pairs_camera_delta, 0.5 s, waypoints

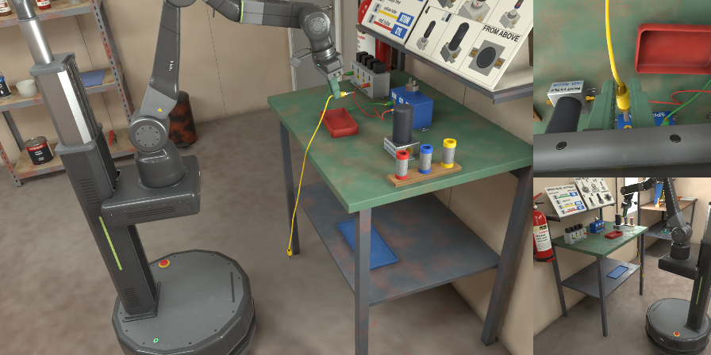R 207 -254 1335, 34 75 57, -27 -50 82, 14. Base. Camera 1570, -11 -83 -54

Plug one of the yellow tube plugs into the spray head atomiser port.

position x=+69 y=+21 z=+29 rotation rx=+1.0 ry=+1.9 rz=-2.7 grip=-14 | base forward=+0 left=+0 turn_left=+0.0
